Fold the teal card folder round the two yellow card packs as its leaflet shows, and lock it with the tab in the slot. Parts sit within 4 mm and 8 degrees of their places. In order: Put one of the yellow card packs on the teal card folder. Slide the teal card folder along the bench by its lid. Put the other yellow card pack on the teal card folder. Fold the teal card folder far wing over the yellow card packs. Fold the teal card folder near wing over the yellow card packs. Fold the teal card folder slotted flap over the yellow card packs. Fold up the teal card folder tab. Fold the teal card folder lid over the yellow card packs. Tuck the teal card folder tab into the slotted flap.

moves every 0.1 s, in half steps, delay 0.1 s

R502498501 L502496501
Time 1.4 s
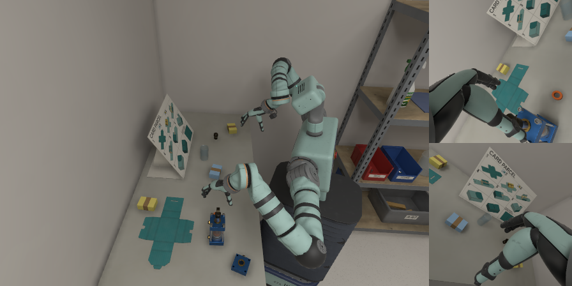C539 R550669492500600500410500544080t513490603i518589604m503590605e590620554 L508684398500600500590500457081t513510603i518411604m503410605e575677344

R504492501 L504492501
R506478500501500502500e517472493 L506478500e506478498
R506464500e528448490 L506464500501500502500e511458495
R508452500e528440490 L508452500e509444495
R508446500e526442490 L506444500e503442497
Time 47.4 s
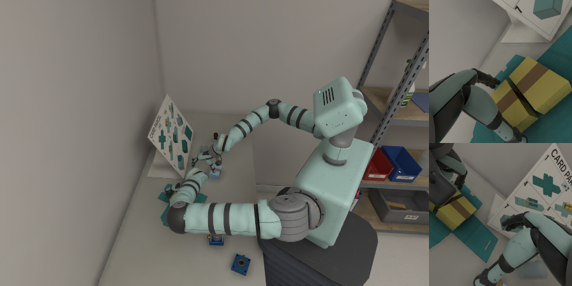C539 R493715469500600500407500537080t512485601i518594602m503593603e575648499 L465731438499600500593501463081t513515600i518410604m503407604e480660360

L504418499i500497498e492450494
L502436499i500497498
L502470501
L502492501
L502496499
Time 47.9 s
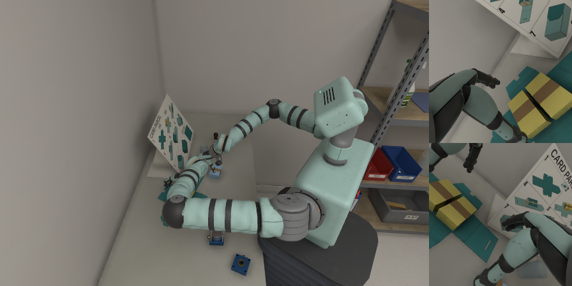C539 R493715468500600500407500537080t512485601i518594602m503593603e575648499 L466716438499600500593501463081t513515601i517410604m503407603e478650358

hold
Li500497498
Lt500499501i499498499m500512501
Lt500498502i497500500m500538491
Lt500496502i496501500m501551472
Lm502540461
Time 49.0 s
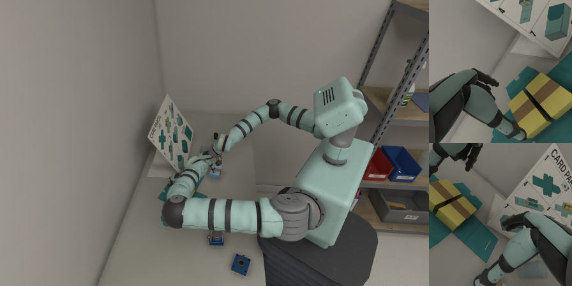C539 R493715469500600500407500537080t512485601i518594602m503593603e575648499 L466716438499600500593501463061t513510603i513411604m505463564e478650358

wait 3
Ri500499500
Rt500501501i498499501m500490501
Rt501502502i497497502m500465493
Rt501504502i496496502m501450474
Ri497496501m502457464
Rt500503501m502479471
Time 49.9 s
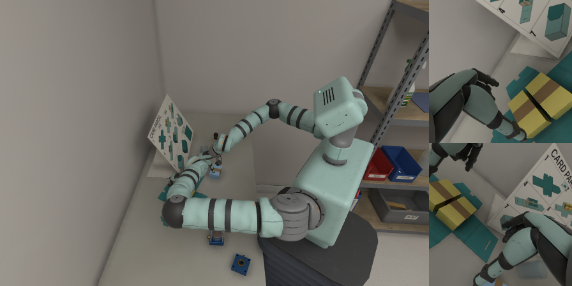C539 R493715469500600500407500537070t513488603i514590603m504549588e575648499 L466716438499600500593501463061t513510603i513411604m505463563e478650358

hold
Rm500498494
Rm500499495
hold
hold
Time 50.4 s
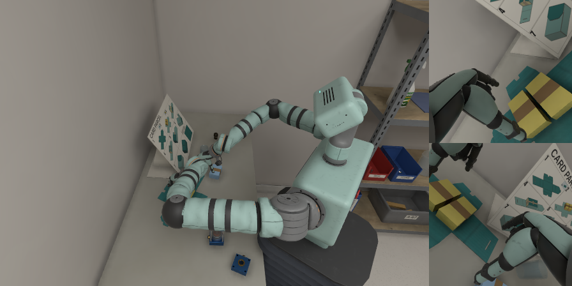C539 R493715469500600500407500537060t513490603i513589604m505537564e575648499 L466716438499600500593501463061t513510603i513411604m505463563e478650358

hold
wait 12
Rt500508501i500492500 L485494507499500496500t500492501i500508501
Rt500511497i500484492 L469492514498500492500t500488497i500514493
Rt500514491i500483487 L463492517497500490500t500485491i500515489
Rt500513487i500488489 L463494517497500490500t500487487i500511487
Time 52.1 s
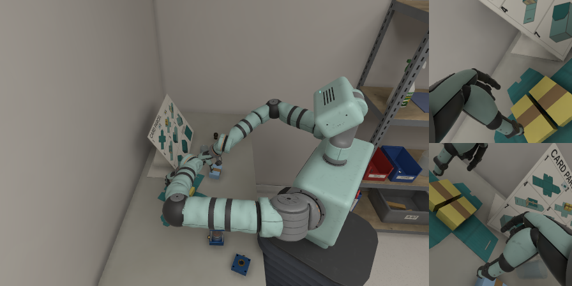C539 R493715468500600500407500537040t513502601i513572597m505537563e575648499 L460716440504600498593495463041t513498601i513426599m505463563e479649360

Rt500511489i500490494 L463492517498500492500t500489490i500510493
R500498494498500501500t500511494i501490499 L463492517498500492500t500489494i500511497
R486506469490500503500t500510498i501489500 L465496515498500492500t501490498i501507500
R470514442480500504500t501511499i501489500e472522471 L469500514498500494500t501495499i501505500
R463516432476500505500t501509500i500495500 L470508511498500494500i500503500
